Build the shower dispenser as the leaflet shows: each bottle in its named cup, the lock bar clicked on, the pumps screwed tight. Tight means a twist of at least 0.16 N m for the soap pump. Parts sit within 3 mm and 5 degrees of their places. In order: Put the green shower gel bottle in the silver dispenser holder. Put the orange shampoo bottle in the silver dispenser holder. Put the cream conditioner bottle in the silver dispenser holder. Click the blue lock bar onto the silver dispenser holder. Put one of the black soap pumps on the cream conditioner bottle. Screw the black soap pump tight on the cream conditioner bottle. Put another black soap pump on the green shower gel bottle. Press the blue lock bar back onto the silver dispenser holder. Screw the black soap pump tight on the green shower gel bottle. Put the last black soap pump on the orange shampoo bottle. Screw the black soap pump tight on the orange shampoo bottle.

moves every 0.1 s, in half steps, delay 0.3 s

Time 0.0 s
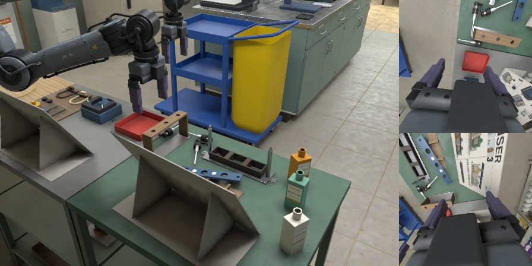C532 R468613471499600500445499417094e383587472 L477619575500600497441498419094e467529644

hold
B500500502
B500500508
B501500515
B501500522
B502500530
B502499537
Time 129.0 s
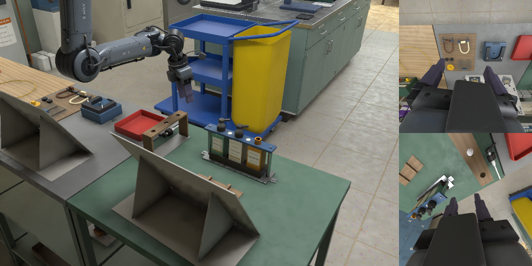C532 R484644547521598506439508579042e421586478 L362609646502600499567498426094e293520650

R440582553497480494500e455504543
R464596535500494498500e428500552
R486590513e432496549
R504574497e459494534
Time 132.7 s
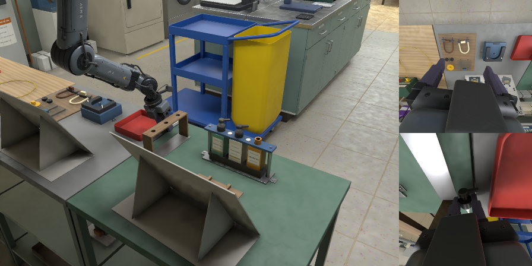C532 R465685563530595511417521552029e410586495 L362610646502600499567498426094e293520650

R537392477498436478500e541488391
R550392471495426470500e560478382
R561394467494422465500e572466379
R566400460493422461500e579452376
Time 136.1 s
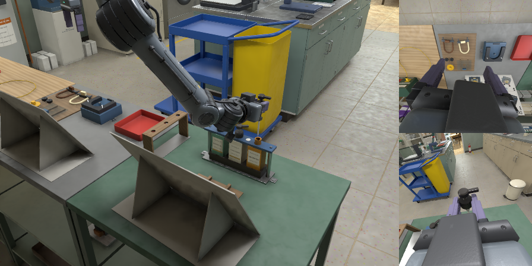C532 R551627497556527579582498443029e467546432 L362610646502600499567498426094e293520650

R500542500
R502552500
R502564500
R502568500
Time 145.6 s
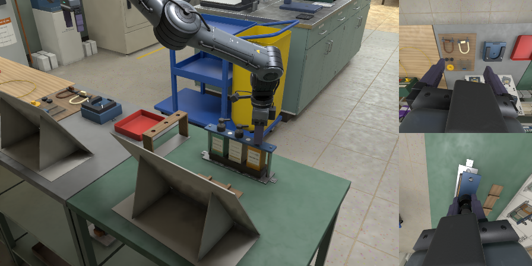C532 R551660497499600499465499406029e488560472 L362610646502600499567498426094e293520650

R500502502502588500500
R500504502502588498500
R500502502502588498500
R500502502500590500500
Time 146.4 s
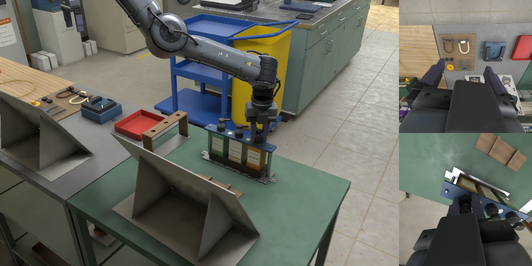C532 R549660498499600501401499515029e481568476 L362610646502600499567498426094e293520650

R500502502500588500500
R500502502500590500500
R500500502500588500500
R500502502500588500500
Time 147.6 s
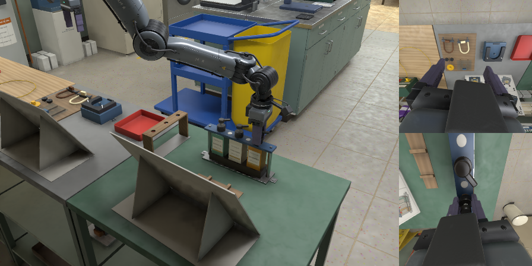C532 R551660499501600500559499581029e470577509 L362610646502600499567498426094e293520650

R500500502500560500500
R500500502500538500500
hold
R500500502500502500500
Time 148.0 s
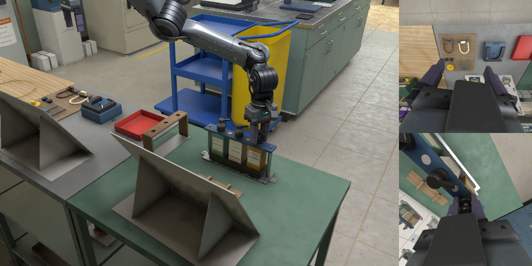C532 R552661499501600499594499535029e482566520 L362610646502600499567498426094e293520650

hold
R500500502500500500515
hold
hold
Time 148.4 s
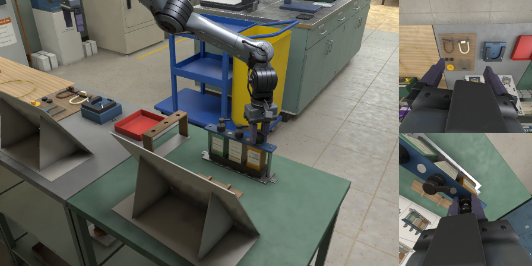C532 R552661499501600499596499529029e484564521 L362610646502600499567498426094e293520650

hold
hold
hold
hold
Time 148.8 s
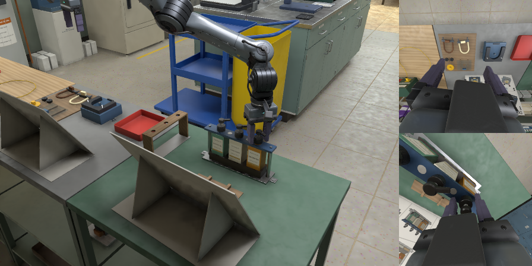C532 R552661499501600499596499529044e484564521 L362609646502600499567498426094e293520650

R502486498e508490509
R502468498500496500500
R502454500500478500500
R500450502500456502500
R500464500500428502500
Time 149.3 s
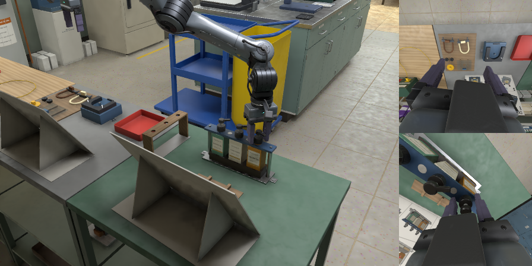C532 R552658499501600499596499529044e485563523 L362610646502600499567498426094e293520650

R502484500500404500500
R496498499500394500500e478528478
R498500500500390500500
R500500498500390500500
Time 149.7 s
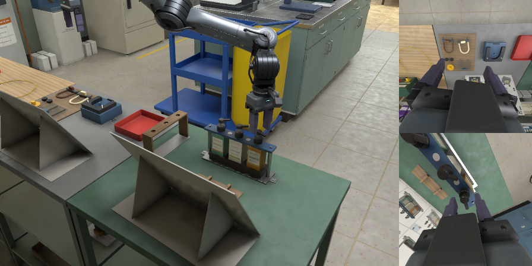C532 R552649499502600500575499566044e482565523 L362610646502600499567498426094e293520650

R502500500500392500500e474528468
R500502500500392500500
R498504500502392500500
R500500500502392500500
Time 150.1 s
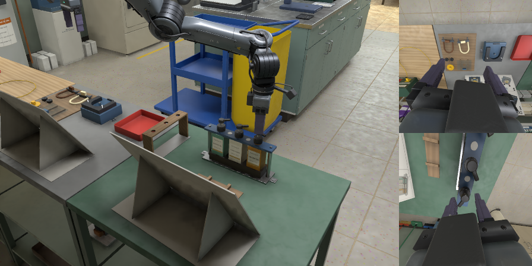C532 R551649499501600500500500600044e477571516 L362609646502600499567498426094e293520650

R500498498500392500500
R500500500500392500500
R500500500502392500500
R500500500502392500500
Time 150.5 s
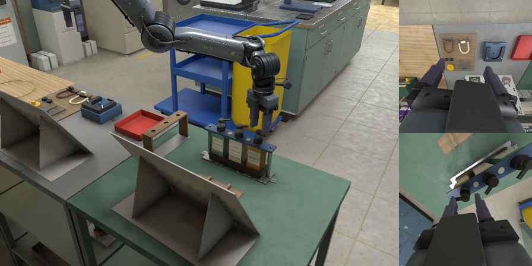C532 R550649498500600501426499567044e470577509 L362610646502600499567498426094e293520650

R500500500502392500500
R500500500502392500500
R502500500500394500500
R500500500500392498500
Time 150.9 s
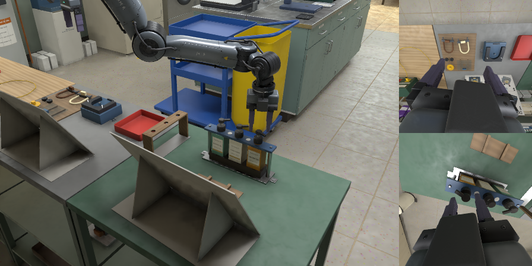C532 R550649497499600501401499489044e465580503 L362610646502600499567498426094e293520650

R500500500502392500500
R498502500502392500500
R502500500502392500500
R500500500500392500500
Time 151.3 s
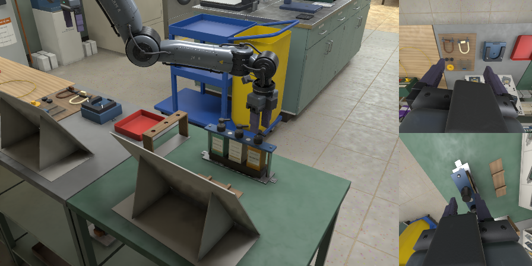C532 R550649497499600500442499419044e462582498 L362610646502600499567498426094e293520650

R502500502500392500500
R500500500500392500500
R500500498500394500500
R498500500500392500500
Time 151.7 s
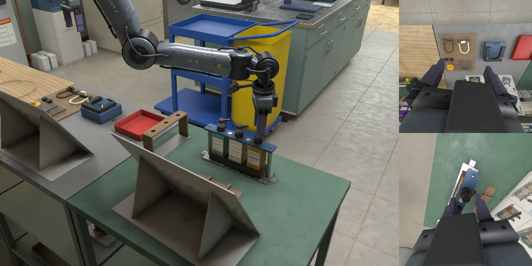C532 R552649497499600499522499402044e462582495 L362610646502600499567498426094e293520650

R500500500502392500500
R500502500502392502500
R500508500500396502500e531484470
R500528500500418500500
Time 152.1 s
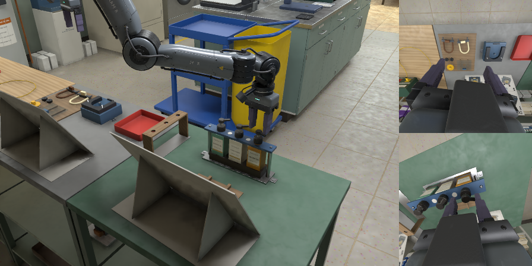C532 R552649498500600498582499442044e463581492 L362610646502600499567498426094e293520650

R500548498500446500500
R498550500500472500500
R500538500502492500460
R500520500502500500460
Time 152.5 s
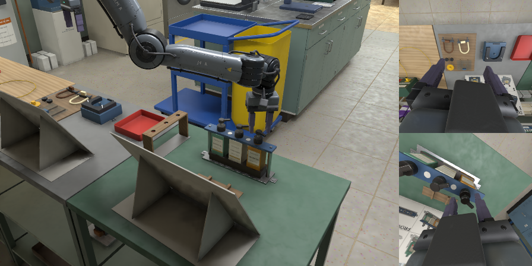C532 R552652499501600498599499514044e469578485 L362610646502600499567498426094e293520650

R500506500500502500460
R502500500
R502500500500500500470
hold
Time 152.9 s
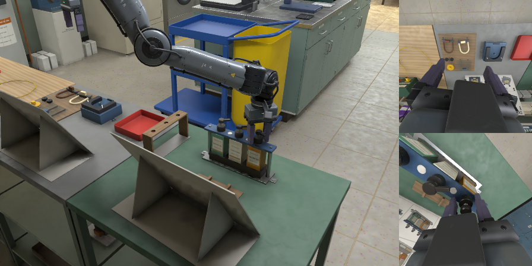C532 R551661499501600499596499526044e472576482 L362610646502600499567498426094e293520650

R500500500
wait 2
R500500500500514500500
R500502500500536500500
R500504500500558500500
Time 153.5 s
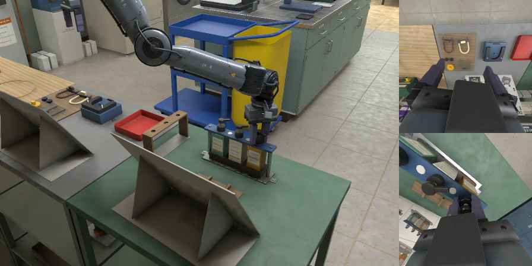C532 R552661499501600499597500526029e472576482 L362610646502600499567498426094e293520650

R500504500500576500500
R500504500500588498500
R498504500498592498500
R500504500500592500500
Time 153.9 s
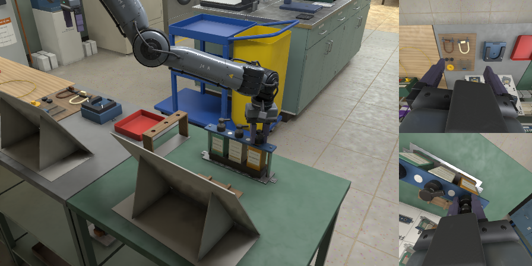C532 R552661498500600499600500493029e469578486 L362610646502600499567498426094e293520650

R500504500500592500500
R498502500500592500500
R498502500500592500500
R500504500500592500500
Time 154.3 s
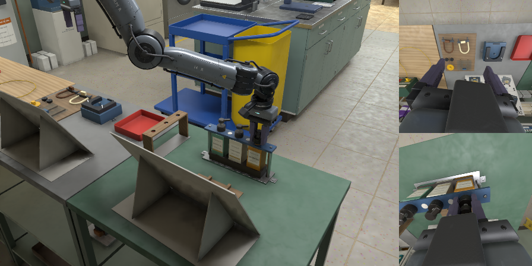C532 R552661497499600499572500431029e466580491 L362610646502600499567498426094e293520650

R500504502500590500500
R498504502500590500500
R498502502500590500500
R500502500500590500500
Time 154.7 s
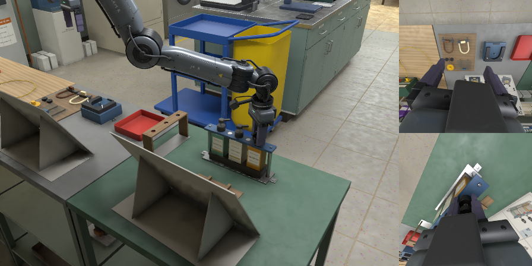C532 R551661496499600499510500401029e464581497 L362610646502600499567498426094e293520650

R500504502500592500500
R500504502500592500500
R500504502500590500500
R500502502500590500500
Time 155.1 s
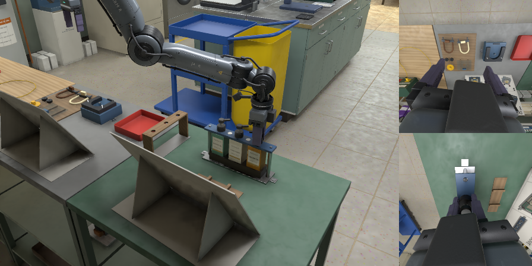C532 R550661496498600500444499417029e466580502 L362610646502600499567498426094e293520650

R500502502500590498500
R500502502500590498500
R500504502502590500500
R500502502502590500500
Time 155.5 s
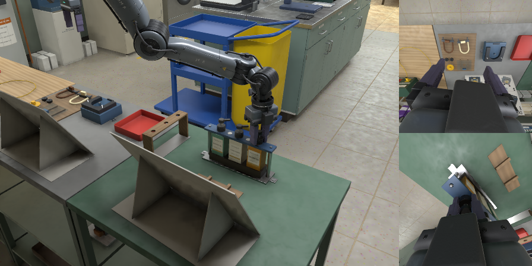C532 R550661497499600501404499473029e470577508 L362610646502600499567498426094e293520650

R500502502500590500500
R500502502498592500500
R500502502500592500500
R500504500500590500500
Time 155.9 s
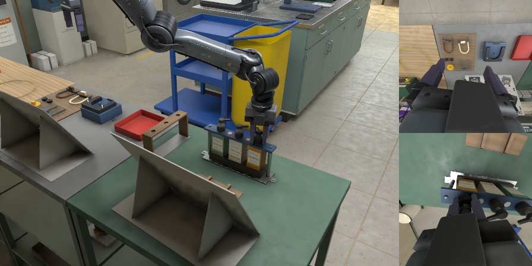C532 R549661498500600502409499541029e475572514 L362610646502600499567498426094e293520650

R500504500500590500500
R500502500500590500500
R500502500500590500500
R500502500500590500500
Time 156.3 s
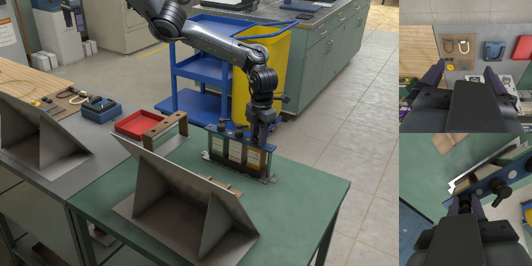C532 R550661498501600501450499586029e480568518 L362610646502600499567498426094e293520650

R500502502500582500500
R500502500500572500500
R500502500500560500500
R500502500500548500500
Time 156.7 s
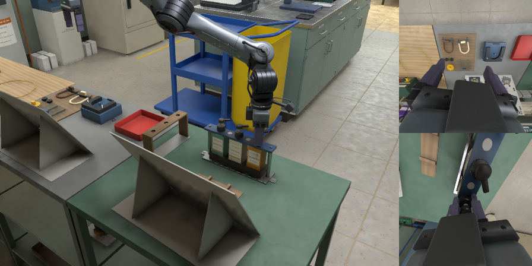C532 R550661499502600500517499599029e485563521 L362610646502600499567498426094e293520650

R500504500500538500500
R500502500502530500500
R500502500502518500500
hold
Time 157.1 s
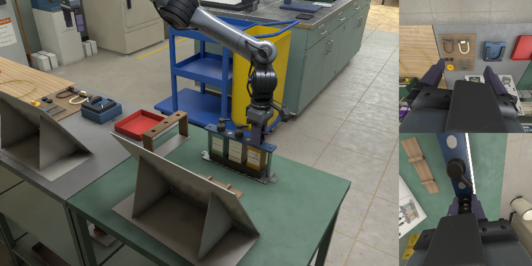C532 R551661499501600499563500578029e489559522 L362610646502600499567498426094e293520650

hold
R500500500500500500500
hold
hold
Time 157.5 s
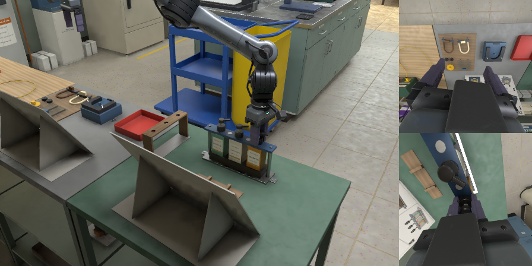C532 R551661499501600499571500571029e489559522 L362610646502600499567498426094e293520650

hold
R500500500500500500517
hold
hold
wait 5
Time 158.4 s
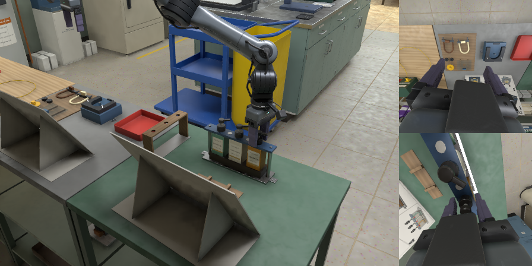C532 R551661499501600499571500571046e489559522 L362609646502600499567498426094e293520650

R500490500
R500476500
R502462502
R500454500
R500452498
R500450500500500500534
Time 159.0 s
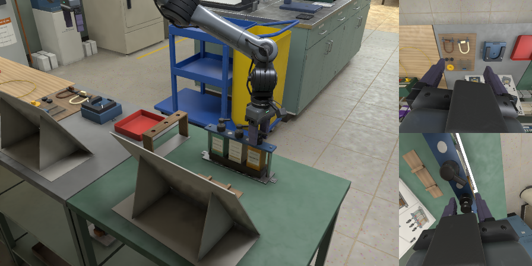C532 R551658499501600499571500571046e488558525 L362610646502600499567498426094e293520650

R500444502
R500444502
R500456502
R500468500
